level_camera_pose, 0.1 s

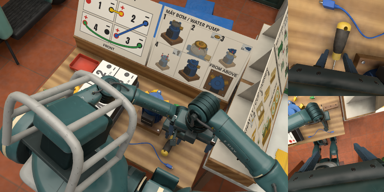R 167 791 329, 0 100 0, 88 0 -47, 110. L 168 1147 482, -3 100 -5, -86 0 51, 46. Base. Camera 1163, 3 85 52, 100 -3 0
R542698332500600500588500453110 L542787370497600495414500551046 B500500500

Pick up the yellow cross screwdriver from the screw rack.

L542788370
